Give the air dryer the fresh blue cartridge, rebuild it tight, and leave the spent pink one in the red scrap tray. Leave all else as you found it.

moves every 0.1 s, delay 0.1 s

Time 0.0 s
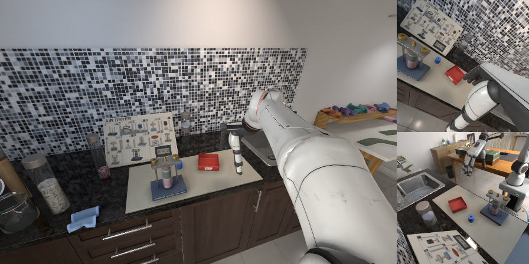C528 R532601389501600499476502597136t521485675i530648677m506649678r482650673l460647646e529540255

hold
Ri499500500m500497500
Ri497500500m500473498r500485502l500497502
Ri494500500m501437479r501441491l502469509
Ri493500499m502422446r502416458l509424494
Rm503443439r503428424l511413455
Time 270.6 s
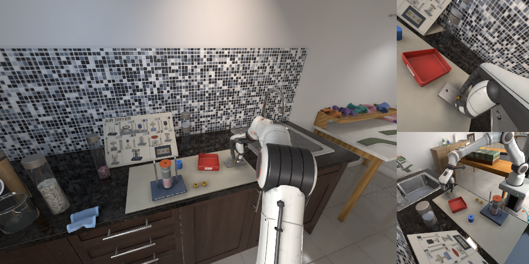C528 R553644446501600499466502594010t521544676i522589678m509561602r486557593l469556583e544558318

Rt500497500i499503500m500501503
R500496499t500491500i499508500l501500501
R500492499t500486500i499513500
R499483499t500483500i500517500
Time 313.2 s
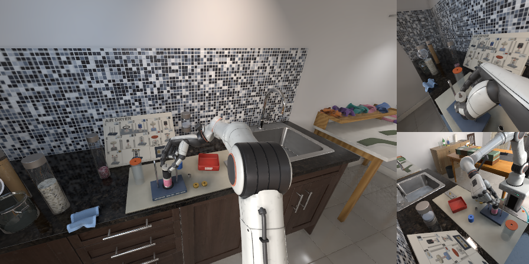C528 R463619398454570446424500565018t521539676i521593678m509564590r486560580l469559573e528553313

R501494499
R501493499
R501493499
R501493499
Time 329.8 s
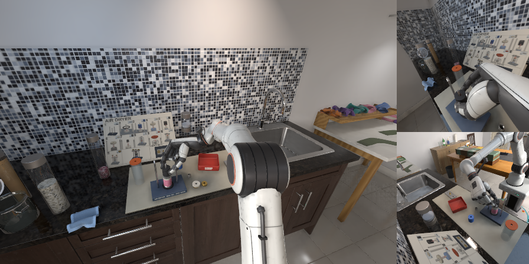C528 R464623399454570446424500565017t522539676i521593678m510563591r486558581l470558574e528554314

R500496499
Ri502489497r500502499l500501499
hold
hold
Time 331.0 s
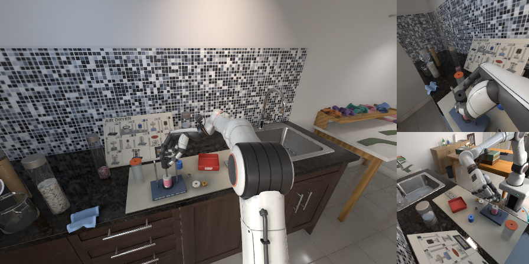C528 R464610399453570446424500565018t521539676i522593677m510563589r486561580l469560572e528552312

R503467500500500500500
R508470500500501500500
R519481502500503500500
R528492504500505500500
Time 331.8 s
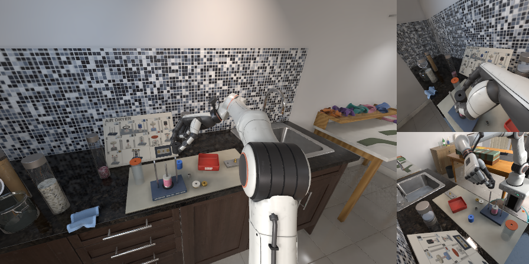C528 R480594402448570451431500573018t521539676i522593677m510563589r486561580l469560572e534550308

R533501505500505499500
R532500505500505500500
R533500505500506500500t502512497
R533500505500506500500
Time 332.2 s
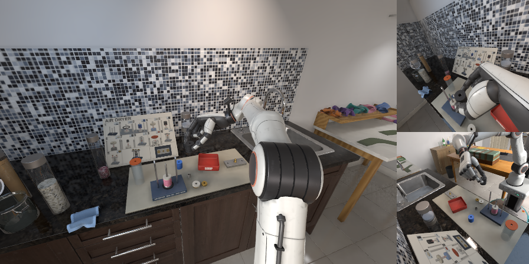C528 R493595405445570455437500577018t521539676i522593677m510563589r486561580l469560572e537550307

R532500504500505500500
R532500505500505499500
R533501505500505499500
R532501505500505500500
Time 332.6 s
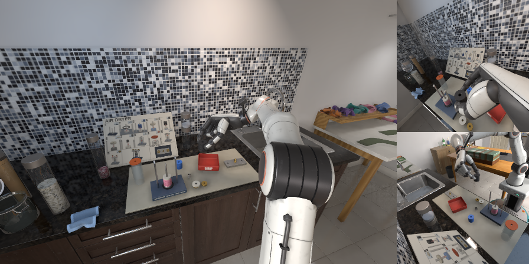C528 R507595408441570460444500583018t522539676i522593677m510563589r486561580l469560572e541550307

R532500505500505500500
R532500505500505500500
R532500505500506500500
R532500506500506499500
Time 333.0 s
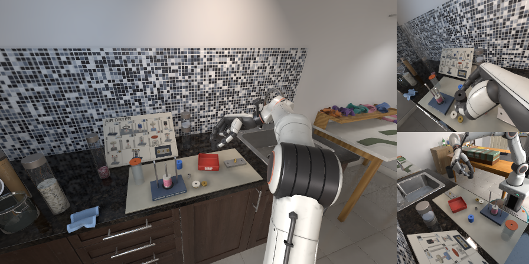C528 R523596412437570465452500588018t522539676i522593677m510563589r486561580l469560572e547552308

R531500505500505499500
R531502505500505500500
R531506505500505500500
R530510504500505500500
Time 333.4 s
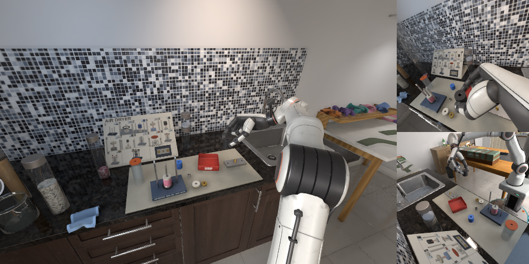C528 R537597415434570471460500592018t522540676i522593677m510563589r486561580l469560572e553555310

R526516503500505500500
R521522503501504500500
R514527501
R509531500500502499500
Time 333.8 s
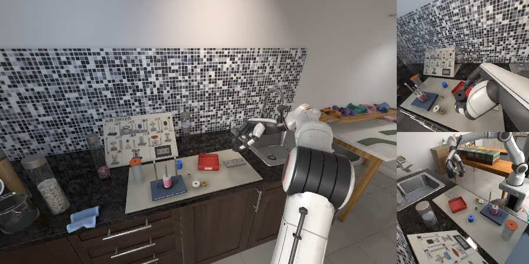C528 R547603417433569475465500594018t522540676i522593677m510563589r486561580l469560572e556557311

R504531499
R500530499
R499532499
R499533499
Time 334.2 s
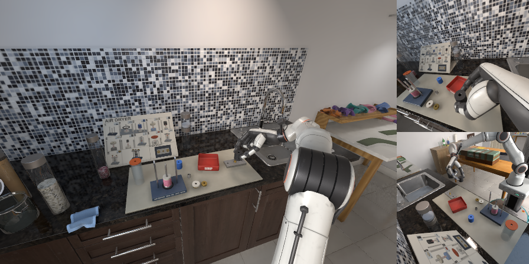C528 R550617418432570476467500594018t522540676i522593677m510563589r486561580l469560572e557558313

R500531499
R500531499
R500530499
R499526498
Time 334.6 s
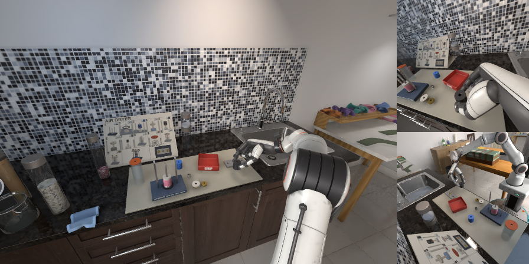C528 R550634418432570476467501594018t522540676i522593677m510563589r486561580l469560572e559562317

R499521498
R499516499
R500510499
R500506498
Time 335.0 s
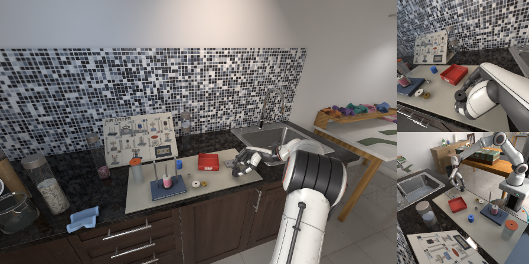C528 R550643418433570476467500594018t522540676i522593677m510563589r486561580l469560572e560564318

hold
hold
hold
R499499499
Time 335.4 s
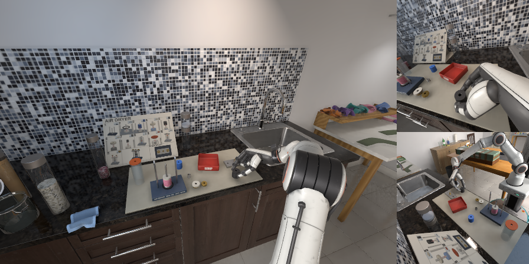C528 R550644417433570476467500594018t522540676i522593677m510563589r486561580l469560572e560564318

hold
R498499499
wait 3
R500499499
R500501499
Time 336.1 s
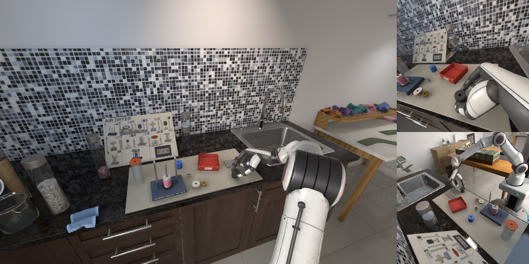C528 R549644418433570476467500594018t522540676i522593677m510563589r486561580l469560572e560564318

R500502499
R500502499
R499501499
R499501498
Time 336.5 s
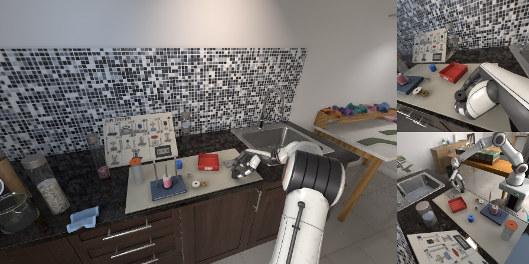C528 R549646418433570476467501594018t522540676i522593677m510563589r486561580l469560572e561564319

R499501498
R500501499
R500501499
R500501499
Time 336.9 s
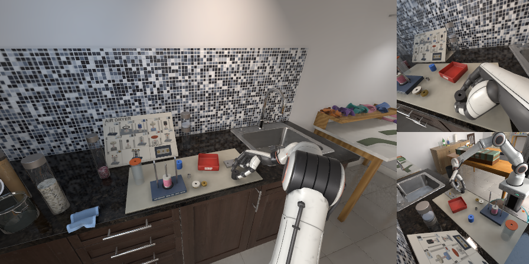C528 R549647418433570476467500594018t522539676i522593677m510563589r486561580l469560572e561564319

R500499499
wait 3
Rt499511498i501489498
hold
Rt500508498i501492498
Rt501502499i501498499
Rt501500500i501501500
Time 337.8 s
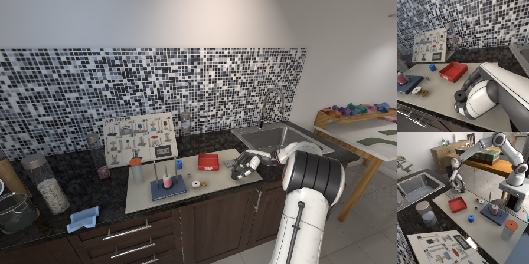C528 R549647418433570476467500594019t522539676i522594677m510563589r486561580l469560572e561564319

Rt500499500i500501500
Rt500498500i500502500
Rt500498500i500502500
Rt500496500i500504500
Ri500503500m500499503r500499502l500499502
Rt500497500m499499508r500497505l501498505
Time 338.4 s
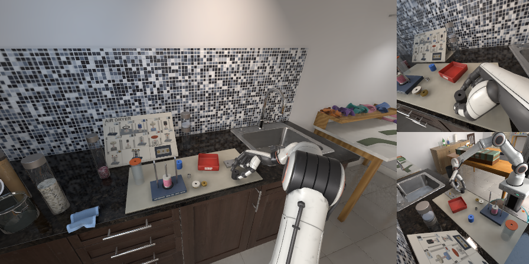C528 R549647418433570476467501594025t522534676i522599678m510563590r486561580l469560572e561564319

Ri500501500m499497510r500495507l502496506
Rm499499510r500498508l500499506
R499497498i499501500m500500503l500499503
R499495498m500500503r500500506l500500502
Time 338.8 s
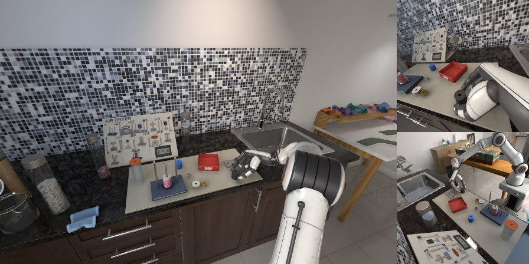C528 R549646418433570476467500594026t522533676i522600678m509561601r486558589l469557579e561564319

R499492499t499499500m500500503r500500503l501500502
R500490499m500500503r500500503l501500502
R500490499m500501503r500500502l500500502
R500491499l500500502
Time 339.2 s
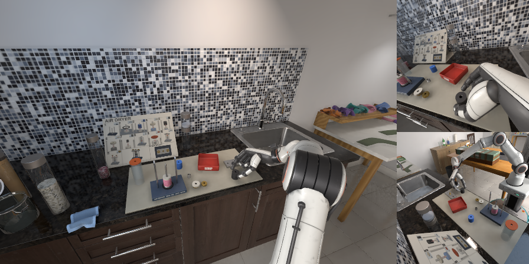C528 R549643417433570476467500594027t521532676i521601678m509561603r486557593l470556581e560563318

R499493499m500501502l500500502
R499495499
Rl501499502
hold
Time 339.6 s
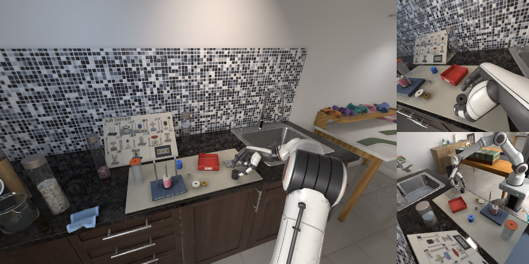C528 R549641418433570476467500594027t521532676i521601678m509562605r486557594l469556583e560563317

hold
R500496499
R500492499
R500486499
R500480498
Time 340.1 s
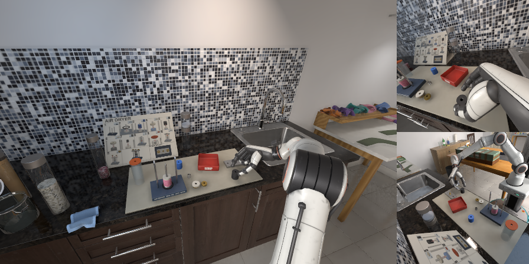C528 R549638418433570476467500594027t521532676i521601678m509562605r486557594l470555585e559562317

R500472499
R500466499
R499464499
R499465499
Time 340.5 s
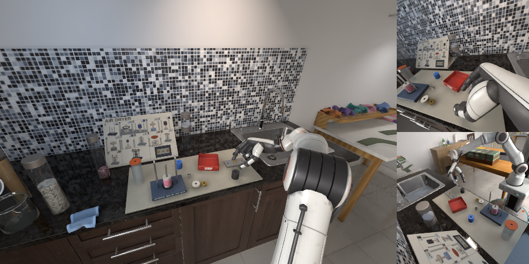C528 R550625418433570476467500594027t521532676i521601678m509562605r486557594l470555585e558559314

R499465499
R499465498
R496465498500499501500
R493467497
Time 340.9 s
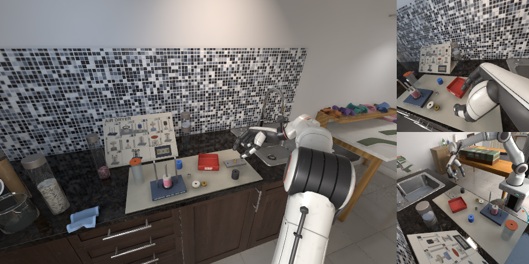C528 R549609417433570476467500594027t521532676i521601678m509562605r486557594l470555585e556557312

R485471496500497500500
R478476495500496500500
R471484494500495500500
R467491493500494500500
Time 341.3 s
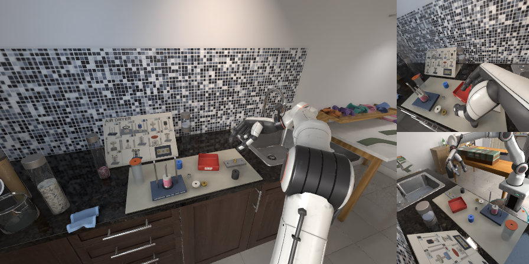C528 R540599416434570473462500592027t521532676i521601678m509562605r486557594l470555585e552555310

R466497492500494501500
R466499492500494501500
R466499492500494500500
R466498492500494500500
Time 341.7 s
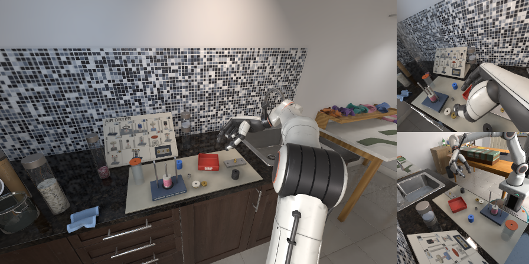C528 R525599412437570466453501588027t521532676i521601678m509562605r486557594l470555585e547552308

R466498492500494500500
R467499492500494500500
R467499492500494501500
R466499492500495501500
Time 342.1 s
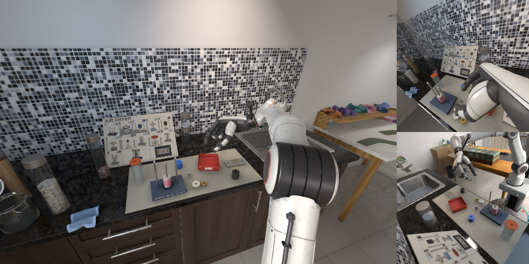C528 R510599409441570461445501584027t521532676i521601678m509562605r486557594l470555585e542551307

R466499492500495500500
R467498492501494500500
R467499492500494500500
R466499492500495500500
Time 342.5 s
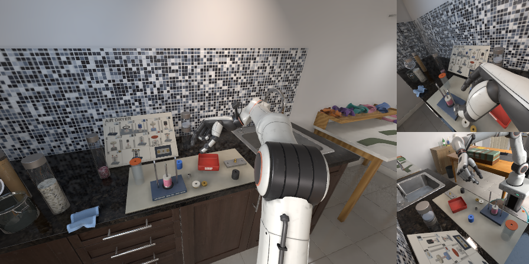C528 R497599406444570456439500579027t521532676i521601678m509562605r486557594l470555585e539550307

R466499492500495501500
R466499492500494501500
R467499493500494500500
R467499493501495500500
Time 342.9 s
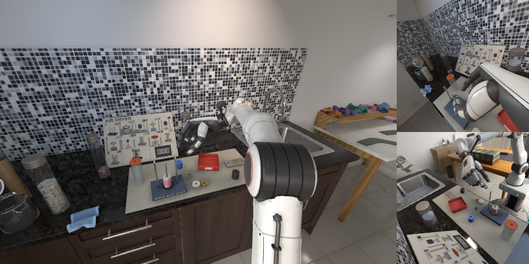C528 R480599402449570450431501572027t521532676i521601678m509562605r486557594l470555585e533551308

R467499492501495501500
R467500492500495501500
R472507493500495500500
R478516494500496500500
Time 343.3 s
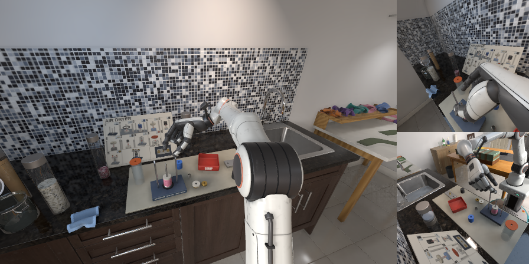C528 R467599399453570447426501567027t521532676i521601678m509562605r486557594l470555585e530551309

R488524496
R497531499
R502534499
R502532499
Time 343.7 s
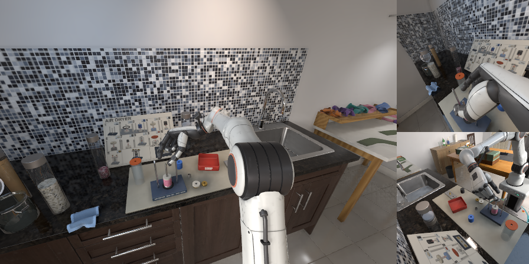C528 R463613398454570445424501565027t521532676i521601678m509562605r486557594l470555585e528553312

R501530499
R501528499
R501524499
R501518500
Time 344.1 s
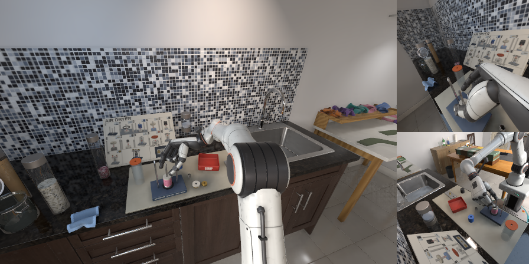C528 R463626398454570445424501565027t521532676i521601678m509562605r486557594l470555585e528554315

R501511499
R500506499
R500502499
hold
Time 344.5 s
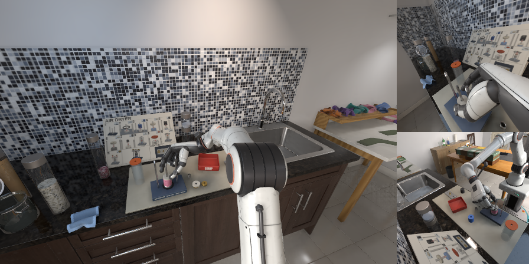C528 R463630398454570446424501565027t521532676i521601678m509562605r486557594l470555585e528555316

R501499499
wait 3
R501499499
R502499499
hold
hold
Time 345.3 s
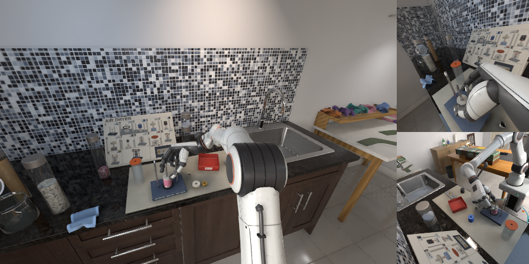C528 R463630398454570446424501565027t521532676i521601678m509562605r486557594l470555585e528555316

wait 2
R500501499
R500503499
R500504499
R501505499
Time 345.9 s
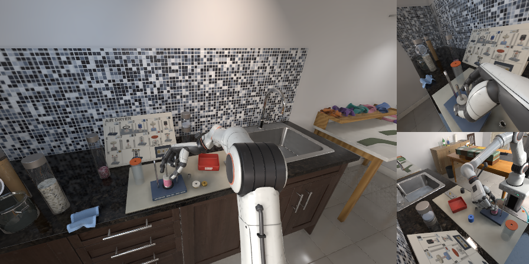C528 R463631398454570446424501565027t521532676i521601678m509562605r486557594l470555585e528555316

R501505499
R501504500
R500504500
R500504499
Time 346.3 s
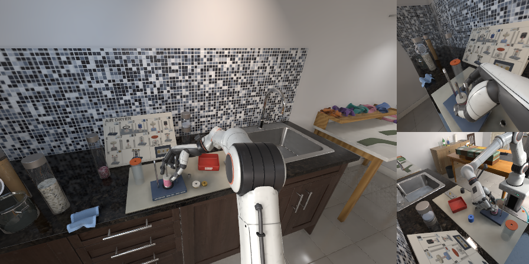C528 R463633398454570446424501565027t521532676i521601678m509562605r486557594l470555585e528556317

hold
R501500499
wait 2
Rt500501500
Rt500504500i500496500
hold
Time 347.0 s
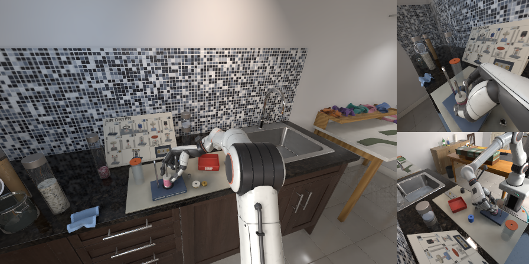C528 R463634398454570446424501565026t521533676i521600678m509562605r486557594l470555585e528556317

Rt500504500
Rt500504500i500496500
Ri500496500
Rt500503500i500496500
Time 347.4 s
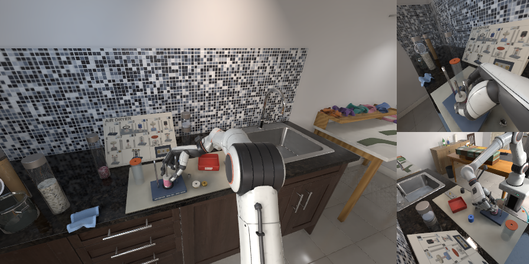C528 R463634398454570446424501565019t521538676i522596678m509562605r486557594l470555585e528556317

Rt500499500i499500500
Rt500503499i500497499m500500499r500500499l500500499
Rt501507498i501493498m500500496r500500496l500500497
Rt501509498i502491498m500500495l501500496
Ri501492498m500500495r500500496l501501496
Rm500500495r500500496l501501496
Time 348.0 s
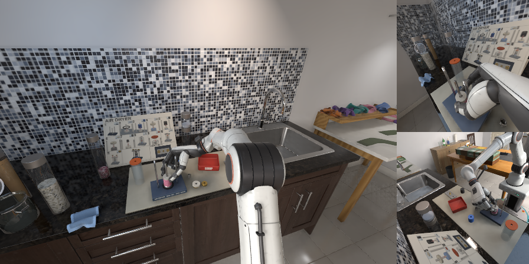C528 R463634398454570446424501565017t522540676i522594677m509562600r486557590l470556581e528556317

Rm500500496r500500496
Rm500500496r500501496l500501497
Rm500500496r500501496l500501497
R500498499
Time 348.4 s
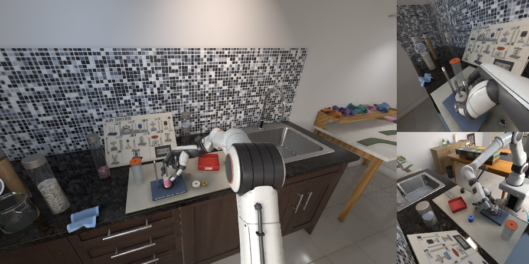C528 R463634398454570446424501565017t522539676i522594677m509562595r486558585l470557577e528556317

R500497500m500500496r499501496l500501497
R500495500
R501494499m500501497r499501497l500501497
R501493499
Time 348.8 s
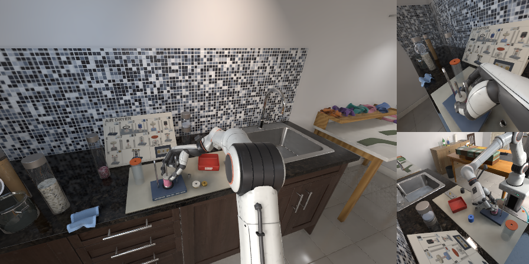C528 R463633398454570446424501565017t522539676i522594677m509562591r486558581l469558573e528556317

R501493499m500502498r500502498l500501499
R501494499
R501494499
R500495499500500501500
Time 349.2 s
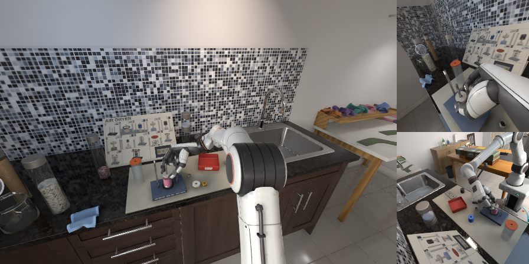C528 R463631398454570446424501565018t522539676i522594677m509564589r486560580l469559572e528555316

hold
hold
R501497499
R501494499
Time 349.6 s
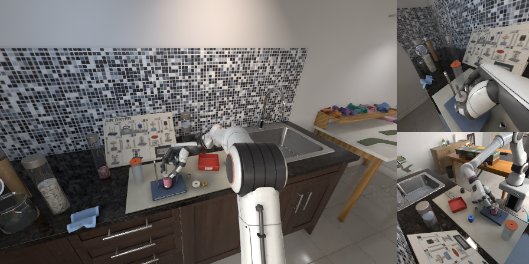C528 R463630398453570446424500565018t522539676i522594677m509564589r486560580l469559572e528555316

R501488499
R500483499
R500477499
R501472499
